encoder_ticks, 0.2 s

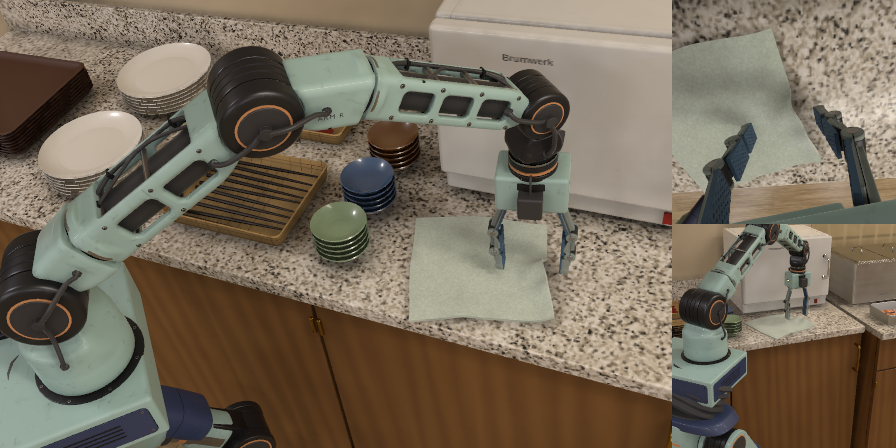R joints 10 54 9 63 -8 63 -56, 668 -57 868, 1 0 -100, 82 -57 1, 79. Torso joints 313. Camera 262 -741 1734, 13 71 -69, 93 -33 -16
2160,2659,2151,2769,1956,2764,1407,79,313

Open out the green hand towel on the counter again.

2158,2665,2162,2757,1942,2775,1358,79,313
